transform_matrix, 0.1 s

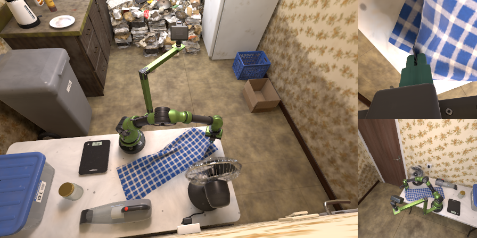R 417 312 822, 6 3 -100, -92 -38 -7, 3. Camera 534 -223 1819, -32 44 -84, 78 62 3
matrix: 0.377 -0.924 0.058 0.417 -0.926 -0.376 0.033 0.312 -0.009 -0.066 -0.998 0.822; gripper: 0.003

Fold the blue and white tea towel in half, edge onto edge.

matrix: 0.379 -0.924 0.057 0.428 -0.926 -0.377 0.033 0.312 -0.008 -0.065 -0.998 0.805; gripper: 0.000
